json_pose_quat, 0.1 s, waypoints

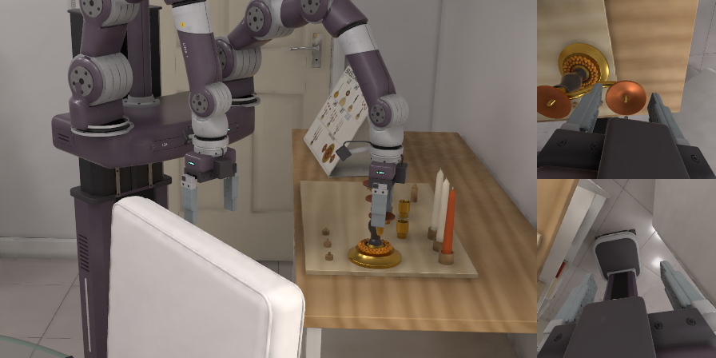R 327 -123 196, 0 0 -100, 0 -100 0, 94. L 518 187 158, 0 0 -100, 45 -89 0, 68. Base. Camera 1423 -1092 751, -66 68 -32, 71 70 2
{"right": {"position": [0.327, -0.123, 0.196], "rotation": [0.000, 1.000, 0.000, -0.001], "gripper": 0.094}, "left": {"position": [0.518, 0.187, 0.158], "rotation": [0.001, 0.973, 0.231, 0.001], "gripper": 0.068}, "base": [0.000, 0.000, 0.000]}

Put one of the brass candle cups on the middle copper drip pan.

{"right": {"position": [0.327, -0.122, 0.196], "rotation": [0.000, 1.000, 0.000, 0.000]}, "left": {"position": [0.519, 0.189, 0.172]}}
